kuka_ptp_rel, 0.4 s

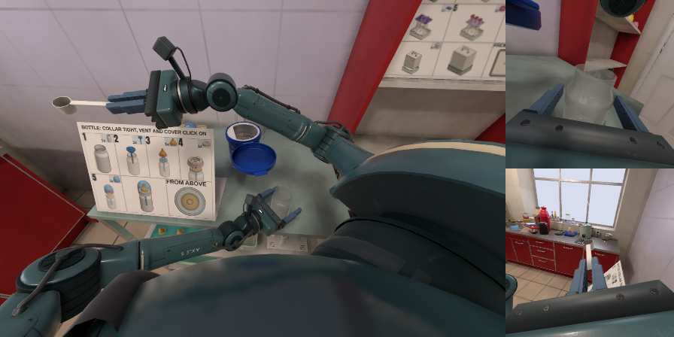R joints 58 39 -47 113 79 -32 156, 514 -7 380, 46 89 -6, 85 -41 33, 9. L joints 60 -8 -117 78 -89 -23 -26, 287 -308 66, 2 -100 -8, -100 -2 0, 92. Torso joints 403. Base. Head -35 46. Camera 96 -46 532, 57 -39 -72, -57 -82 0

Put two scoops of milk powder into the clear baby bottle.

R: PTP_REL {A1 0.63, A2 0.27, A3 -0.35, A4 -0.20, A5 0.61, A6 -0.41, A7 -2.56}
R: GRIP(5.7)
L: PTP_REL {A1 0.15, A2 0.77, A3 0.04, A4 0.89, A5 0.11, A6 -0.04, A7 -0.35}
